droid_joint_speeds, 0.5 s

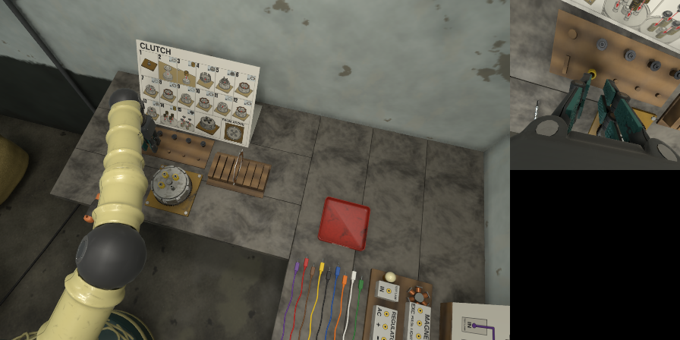R joints 121 12 45 74 -48 -68 -150, 886 -27 76, 0 0 -100, 20 -98 0, 24. Torso joints 480. Base. Camera 543 -580 1071, 37 17 -91, 41 -91 0

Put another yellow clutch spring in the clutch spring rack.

[0.37, 0.39, -0.10, 0.63, -0.08, 0.06, 0.10, 0.79, -0.001, 0.000, 0.000, 0.000]
